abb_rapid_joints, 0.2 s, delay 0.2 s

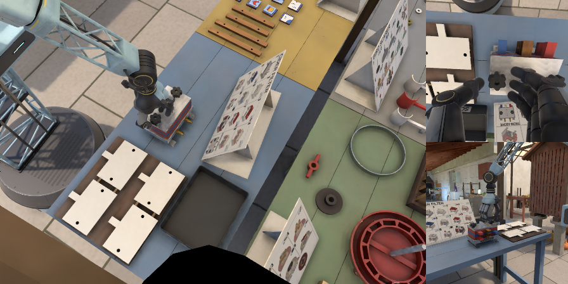R joints 2 41 23 106 -24 38 -50, 685 179 150, 0 0 -100, 8 100 0, 53, tips 0 -39 176, 30 36 178, 0 37 178, -30 36 178. Torso joints 580. Base. Camera 1105 -264 1222, -16 38 -91, 89 45 3
MoveAbsJ [1.5,40.7,22.9,105.7,-24.0,38.3,-49.8], vmax, fine, tool0;
g_MoveTo 53.0;
Set_thumb [0.0,-39.1,176.0];
Set_index [30.3,36.4,177.8];
Set_middle [0.0,37.2,178.4];
Set_ring [-30.3,36.3,177.8];
Set_torso [580.0];
Set_base [0.0,0.0,0.0];

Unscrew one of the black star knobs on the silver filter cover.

MoveAbsJ [-8.1,38.9,10.3,105.7,-10.8,36.5,-10.4], vmax, fine, tool0;
g_MoveTo 52.6;
Set_thumb [0.0,-39.6,176.0];
Set_index [30.3,36.1,177.9];
Set_middle [0.0,37.3,178.3];
Set_ring [-30.3,36.1,177.9];
